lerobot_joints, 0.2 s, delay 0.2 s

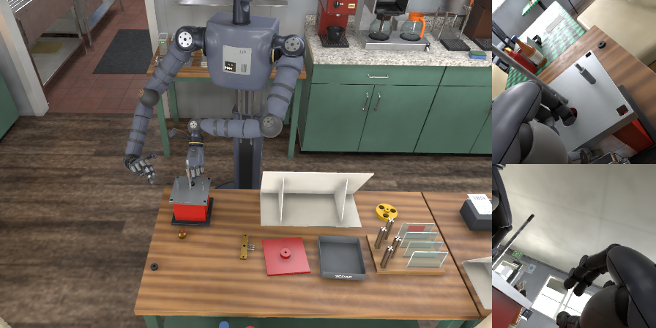R joints 20 36 -47 45 12 78 35, 538 -252 933, 64 73 -24, 16 18 97, 26, tips 15 26 124, 24 68 125, 7 67 125, -10 40 66, -21 40 59. L joints 53 -1 -95 84 8 -95 102, 484 -93 918, 16 6 -99, -97 -20 -16, 16, tips 15 -26 124, 15 -69 125, 6 -45 63, -10 -43 56, -22 -42 51. Torso joints 842. Base. Camera 1554 406 2000, -74 -18 -65, -25 97 1
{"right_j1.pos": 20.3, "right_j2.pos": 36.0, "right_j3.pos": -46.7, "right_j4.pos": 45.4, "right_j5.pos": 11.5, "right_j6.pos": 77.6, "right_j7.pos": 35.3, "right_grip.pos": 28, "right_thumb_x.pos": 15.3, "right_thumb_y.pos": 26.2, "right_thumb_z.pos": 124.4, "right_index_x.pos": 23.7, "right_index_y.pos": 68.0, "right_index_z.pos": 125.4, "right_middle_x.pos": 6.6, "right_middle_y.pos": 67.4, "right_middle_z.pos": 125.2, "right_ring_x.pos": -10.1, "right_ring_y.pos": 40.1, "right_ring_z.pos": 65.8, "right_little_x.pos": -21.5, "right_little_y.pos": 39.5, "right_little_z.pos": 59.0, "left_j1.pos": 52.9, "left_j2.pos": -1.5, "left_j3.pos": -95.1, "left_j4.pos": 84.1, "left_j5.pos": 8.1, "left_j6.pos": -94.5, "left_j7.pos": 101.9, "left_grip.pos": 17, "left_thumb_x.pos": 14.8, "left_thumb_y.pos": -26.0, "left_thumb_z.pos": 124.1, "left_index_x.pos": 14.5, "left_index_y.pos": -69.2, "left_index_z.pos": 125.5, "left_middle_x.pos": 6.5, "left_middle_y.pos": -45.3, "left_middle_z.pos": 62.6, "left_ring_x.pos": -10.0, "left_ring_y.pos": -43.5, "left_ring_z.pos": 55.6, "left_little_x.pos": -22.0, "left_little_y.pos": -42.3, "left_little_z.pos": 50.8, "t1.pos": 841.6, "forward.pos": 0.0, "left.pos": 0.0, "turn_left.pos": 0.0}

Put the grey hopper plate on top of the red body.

{"right_j1.pos": 20.3, "right_j2.pos": 36.1, "right_j3.pos": -46.7, "right_j4.pos": 45.5, "right_j5.pos": 11.5, "right_j6.pos": 77.5, "right_j7.pos": 35.3, "right_grip.pos": 28, "right_thumb_x.pos": 15.7, "right_thumb_y.pos": 25.8, "right_thumb_z.pos": 124.4, "right_index_x.pos": 23.8, "right_index_y.pos": 68.1, "right_index_z.pos": 125.4, "right_middle_x.pos": 6.6, "right_middle_y.pos": 67.4, "right_middle_z.pos": 125.2, "right_ring_x.pos": -10.2, "right_ring_y.pos": 40.6, "right_ring_z.pos": 65.3, "right_little_x.pos": -21.3, "right_little_y.pos": 39.5, "right_little_z.pos": 58.7, "left_j1.pos": 52.8, "left_j2.pos": -1.5, "left_j3.pos": -95.3, "left_j4.pos": 84.1, "left_j5.pos": 7.8, "left_j6.pos": -94.6, "left_j7.pos": 102.1, "left_grip.pos": 28, "left_thumb_x.pos": 14.7, "left_thumb_y.pos": -16.5, "left_thumb_z.pos": 124.1, "left_index_x.pos": 14.4, "left_index_y.pos": -77.3, "left_index_z.pos": 125.3, "left_middle_x.pos": 6.5, "left_middle_y.pos": -44.3, "left_middle_z.pos": 67.6, "left_ring_x.pos": -10.0, "left_ring_y.pos": -41.5, "left_ring_z.pos": 59.6, "left_little_x.pos": -21.0, "left_little_y.pos": -40.4, "left_little_z.pos": 53.8, "t1.pos": 841.5, "forward.pos": -0.2, "left.pos": 0.0, "turn_left.pos": 0.0}
